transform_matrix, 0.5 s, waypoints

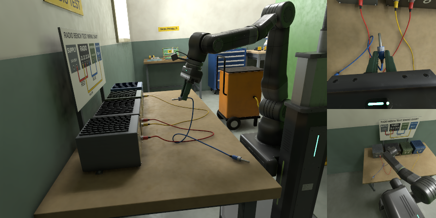R -53 490 179, -4 34 -94, 99 14 0, 15. Base. Camera -857 632 414, 94 -6 -33, -9 -99 -6
matrix: -0.137 0.990 -0.044 -0.053 0.931 0.144 0.336 0.490 0.339 0.005 -0.941 0.179; gripper: 0.015
base: 0.000 0.000 0.000

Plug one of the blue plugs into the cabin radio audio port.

matrix: -0.095 0.995 -0.032 -0.017 0.935 0.100 0.340 0.498 0.341 0.002 -0.940 0.169; gripper: 0.000
